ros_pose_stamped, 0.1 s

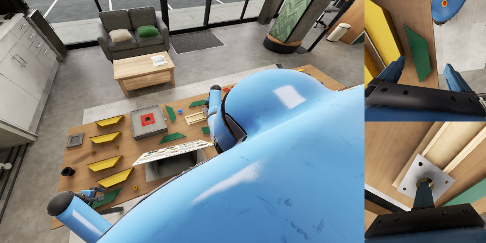R 418 -652 34, 0 0 -100, 88 48 0, 0. L 371 294 88, 0 0 -100, -75 66 0, 94. Base. Camera 83 -46 854, 41 -36 -84, -66 -75 0
right_pose: {position: {x: 0.4178, y: -0.6521, z: 0.0342}, orientation: {x: -0.508, y: -0.861, z: 0.000, w: 0.001}}
right_gripper: {position: 0.0000}
left_pose: {position: {x: 0.3715, y: 0.2935, z: 0.0881}, orientation: {x: -0.410, y: 0.912, z: -0.002, w: 0.000}}
left_gripper: {position: 0.0940}
base: {forward: 0.0000, left: 0.0000, turn_left: 0.000}

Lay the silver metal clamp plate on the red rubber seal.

right_pose: {position: {x: 0.4179, y: -0.6521, z: 0.0279}, orientation: {x: -0.510, y: -0.860, z: 0.000, w: 0.002}}
right_gripper: {position: 0.0180}
left_pose: {position: {x: 0.3715, y: 0.2936, z: 0.0880}, orientation: {x: -0.410, y: 0.912, z: -0.002, w: 0.000}}
base: {forward: -0.0001, left: -0.0002, turn_left: 0.000}
